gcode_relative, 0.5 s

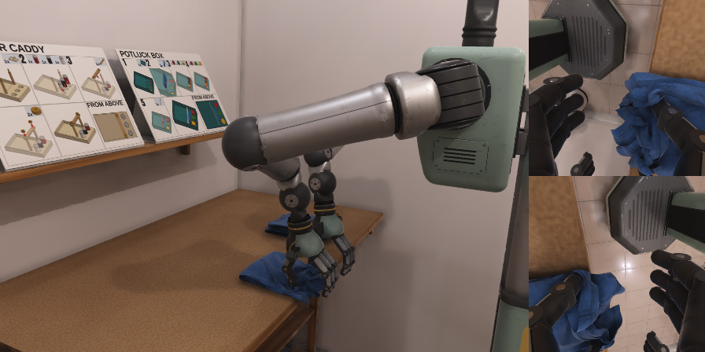R 361 -65 830, -20 10 -97, -98 -2 20, 74, tips 0 -48 145, 23 44 147, 0 44 147, -23 44 146. L 358 74 834, -20 -10 -97, 98 -3 -20, 74, tips 0 48 145, 23 -44 147, 0 -44 147, -23 -44 147. Base. Camera -44 1119 1363, 45 -86 -22, -88 -47 4

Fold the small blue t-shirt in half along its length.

T1 G91 G1 X-0.7 Y-0.3 Z0.5 A0.0 B0.0 C0.0 S71.5
T1 M100 (thumb) 0.0 1.3 -0.3
T2 G91 G1 X-3.1 Y-0.1 Z0.3 A0.0 B0.0 C0.0 S71.0
T2 M100 (thumb) 0.0 -1.1 -0.1
